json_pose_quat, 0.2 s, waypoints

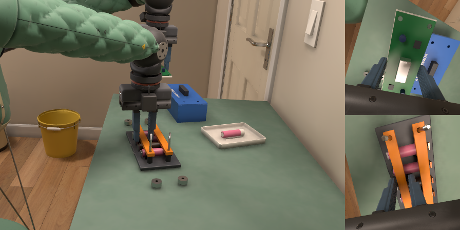R 680 -208 42, 0 1 -100, 92 39 0, 23. L 657 81 133, 0 0 -100, 92 39 0, 57. Camera 811 -984 416, -8 92 -38, 99 11 7
{"right": {"position": [0.680, -0.208, 0.042], "rotation": [0.002, -0.554, -0.833, -0.002], "gripper": 0.023}, "left": {"position": [0.657, 0.081, 0.133], "rotation": [0.002, -0.551, -0.834, -0.001], "gripper": 0.057}}

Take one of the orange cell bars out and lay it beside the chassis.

{"right": {"position": [0.679, -0.207, 0.042], "rotation": [0.000, -0.555, -0.832, -0.001], "gripper": 0.020}, "left": {"rotation": [0.001, -0.551, -0.834, 0.002], "gripper": 0.055}}
